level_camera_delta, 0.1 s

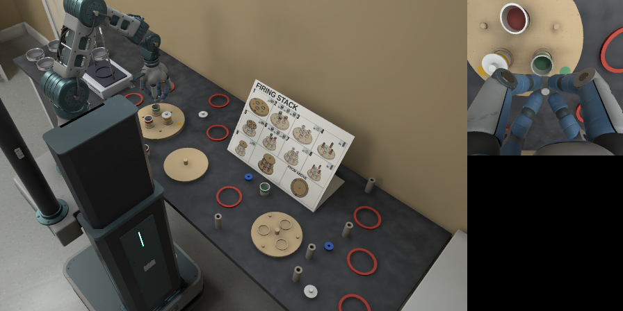R -309 1049 1282, 0 100 1, -1 -1 100, 19, tips 0 -18 157, 19 0 157, 0 20 157, -19 0 157. Base. Camera 1907, 0 74 67, 100 0 0

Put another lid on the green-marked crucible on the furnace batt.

R486506484499500501485t500510495i486500492m500483491r517500491
